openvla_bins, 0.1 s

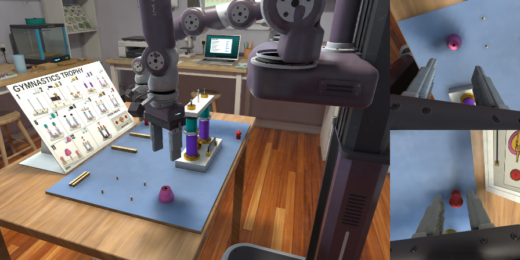R -204 -49 1185, 1 92 40, -94 -13 31, 37. L -71 49 695, 1 91 40, -71 -28 65, 58. Base. Camera 471, 0 -92 -40

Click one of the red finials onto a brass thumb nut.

128 129 128 128 128 128 102 127 139 130 128 124 126 158 128 128 128
